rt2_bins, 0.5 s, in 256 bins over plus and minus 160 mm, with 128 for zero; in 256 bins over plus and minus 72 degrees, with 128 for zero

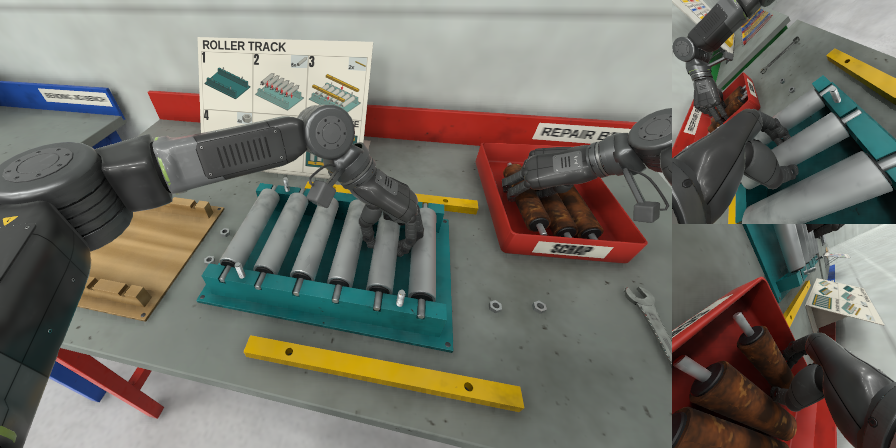R 729 -252 33, 50 3 -87, -5 100 0, 33, tips 15 22 124, 24 70 125, 6 70 125, -10 43 56, -22 41 51. L 525 13 53, 0 0 -100, 0 100 0, 33, tips 15 -20 124, 24 -67 126, 7 -68 126, -10 -42 56, -22 -42 51. Base. Camera 162 17 460, 69 16 -71, 20 -98 -3

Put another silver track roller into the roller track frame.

0 128 128 131 128 128 128 207 128 128 128 128 128 128 128 128 128 128 128 128 128 128 128 128 128 132 128 128 128 206 129 128 127 128 128 128 127 127 128 128 128 128 128 128 128 128 128 128
